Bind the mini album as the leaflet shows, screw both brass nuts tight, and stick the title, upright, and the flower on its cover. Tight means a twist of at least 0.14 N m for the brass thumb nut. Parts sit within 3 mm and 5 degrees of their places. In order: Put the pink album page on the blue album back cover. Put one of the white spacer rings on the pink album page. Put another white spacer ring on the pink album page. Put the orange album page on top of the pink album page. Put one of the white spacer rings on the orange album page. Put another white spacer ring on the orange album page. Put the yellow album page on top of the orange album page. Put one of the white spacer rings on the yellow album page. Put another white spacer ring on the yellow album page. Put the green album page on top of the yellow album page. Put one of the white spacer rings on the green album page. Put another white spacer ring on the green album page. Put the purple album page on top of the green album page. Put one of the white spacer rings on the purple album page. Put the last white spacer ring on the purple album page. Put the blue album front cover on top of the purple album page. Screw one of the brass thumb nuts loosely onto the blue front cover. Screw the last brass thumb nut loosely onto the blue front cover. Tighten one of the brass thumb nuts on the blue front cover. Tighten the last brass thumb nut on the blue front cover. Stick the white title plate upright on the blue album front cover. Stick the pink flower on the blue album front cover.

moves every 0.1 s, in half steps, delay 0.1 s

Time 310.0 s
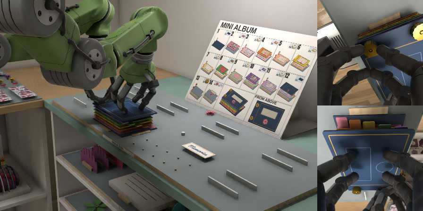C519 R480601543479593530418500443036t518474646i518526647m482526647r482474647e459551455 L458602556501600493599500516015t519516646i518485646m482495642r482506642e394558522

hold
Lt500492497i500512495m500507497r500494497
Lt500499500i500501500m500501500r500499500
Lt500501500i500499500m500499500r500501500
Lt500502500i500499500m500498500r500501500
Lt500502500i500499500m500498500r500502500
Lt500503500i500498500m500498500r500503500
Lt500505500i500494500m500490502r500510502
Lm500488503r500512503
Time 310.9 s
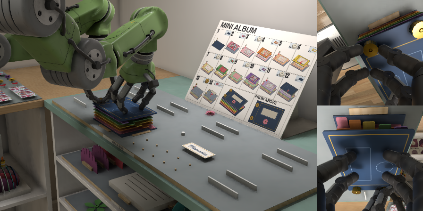C519 R480601543479593530418500443036t518474646i518526647m482526647r482474647e459551455 L458602556501600493599500515021t519519646i518482646m482492643r482508642e394558522

Lm500488503r500511503
Lt499501500m500492502r500508502
Lm500495501
Lm500497501r500503501
hold
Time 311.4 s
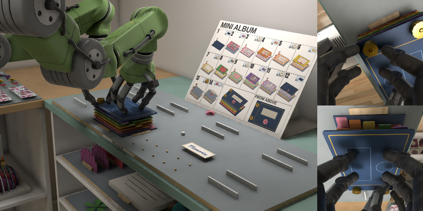C519 R480601543479593530418500443036t518474646i518526647m482526647r482474647e459551455 L458602556501600493599500515031t518523646i518477646m482478646r482522646e394558522

hold
L506500500500456500500
L512498502500412500500
L512498506500392500500
L510498510500392500500
Ri500503502 L510500512500392500500
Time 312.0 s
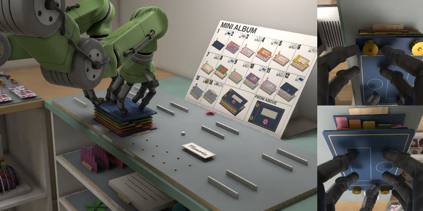C519 R480601543479593530418500443036t518474646i518526647m482526647r482474647e459551455 L460602557504600494579500562031t518523646i518477646m482477647r482523646e393557522

L506500512500392500500
L504498514502390500500
L500498514500390500500
L498500514500392500500
Ri500503501 L494500514500392500500e498494498
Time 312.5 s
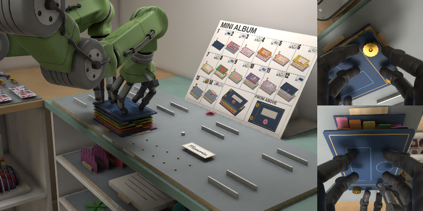C519 R480601542479593530418500443036t518474646i518526647m482526647r482474647e459551455 L462602561507600500491500600031t518523646i518477646m482477647r482523646e393554522

L492498512502392500500e498498498
L488498512502390500500
Ri500502500 L486500508500390500500
L484500506500390500500
L484498502500392500500
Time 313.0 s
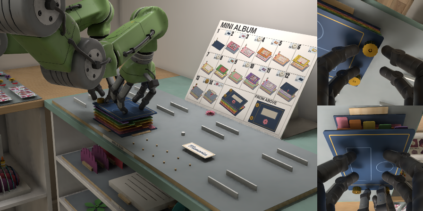C519 R480601543479593530418500443037t518474646i518526647m482526647r482474647e459551455 L460602564503600506411500546031t518523646i518477646m482477647r482523646e392552522

L484498498500392500500
L484500496500390500500
L484500494502390500500
L486500490502390500500
L488500488500392500500
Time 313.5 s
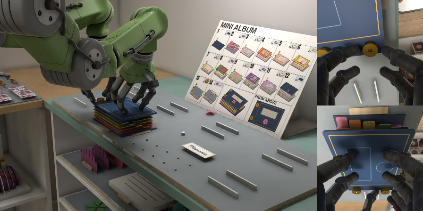C519 R480601543479593530418500443037t518474646i518526646m482526647r482474647e459551455 L455602564496600506413500450031t518523646i518477646m482477647r482523646e392547521

L490500486500392500500e500486500
L492498484500390500500
L496498482500390500500
L500498484500392498500
Ri500502502 L504500484500392498500e500490500
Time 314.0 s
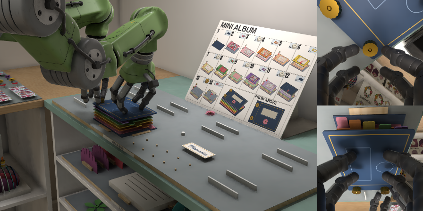C519 R480601543479593530418500443037t518474646i518526646m482526647r482474647e459551455 L453602561492600500495500400031t518523646i518477646m482477647r482523646e392541521

L504500484500390500500e500498500
L508500486500390500500e500500500
L510500488500398500500e500500500
L508500494500436500500e500502500
L502498498500476500500
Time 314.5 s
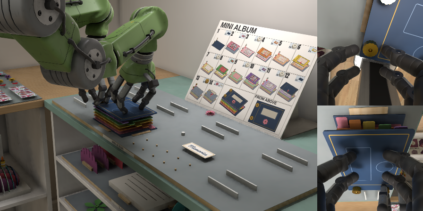C519 R480601542479593530418500443036t518474646i518526647m482526647r482474647e459551455 L455602557496600494580500440031t518523646i518477646m482477647r482523646e391540521

Ri500502501
hold
Lt500498500i500502500m500503500r500498500
Lt500492500i500504500m500505500r500495500
Ri500502500 Lt500496500m500505500
Lt500496500i500504500m500505500r500495500
